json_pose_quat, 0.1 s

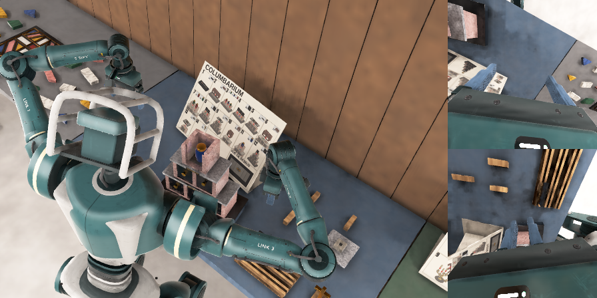R 303 -352 191, -1 0 -100, -100 -8 0, 21. L 396 212 281, 0 0 -100, 10 99 0, 104. Base. Camera -486 -507 1308, 61 25 -75, 42 -91 4
{"right": {"position": [0.303, -0.352, 0.191], "rotation": [0.000, 0.736, -0.677, -0.003], "gripper": 0.021}, "left": {"position": [0.396, 0.212, 0.281], "rotation": [0.000, -0.051, -0.999, -0.001], "gripper": 0.104}, "base": [0.000, 0.000, 0.000]}

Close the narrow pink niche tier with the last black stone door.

{"right": {"position": [0.284, -0.366, 0.163], "rotation": [0.000, 0.691, -0.723, -0.003], "gripper": 0.020}}
